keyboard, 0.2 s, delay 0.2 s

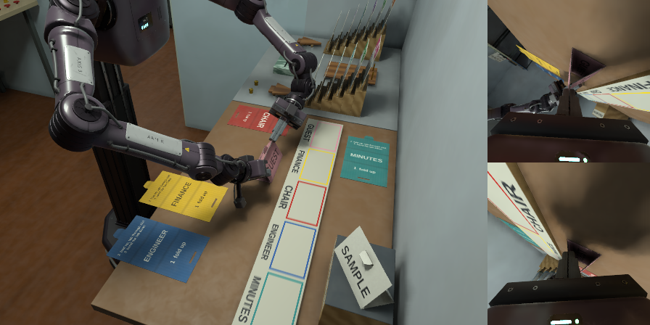R 70 750 803, 58 58 57, -80 53 28, 1. L 98 703 917, -49 45 -75, 85 44 -30, 0. Base. Camera 783, 0 66 75, 100 0 0

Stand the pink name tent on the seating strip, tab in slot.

R> d1 r1 i1 j1 x1 L> r2
